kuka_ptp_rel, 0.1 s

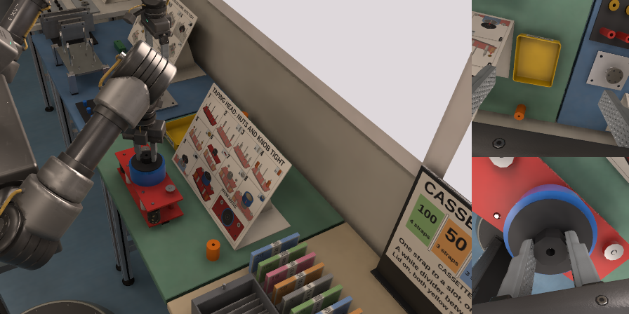R joints 127 -15 -121 99 -45 29 -28, 427 73 156, 0 0 -100, 81 -58 0, 32. L joints 136 24 -128 80 -84 44 134, 561 296 345, 0 0 -100, 0 100 0, 110. Torso joints 697. Camera 105 -903 1064, 40 63 -66, 87 -49 6

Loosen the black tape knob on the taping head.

R: PTP_REL {A1 0.04, A2 -0.01, A3 -0.06, A4 0.08, A5 0.15, A6 -0.09, A7 -12.93}
R: GRIP(0.0)
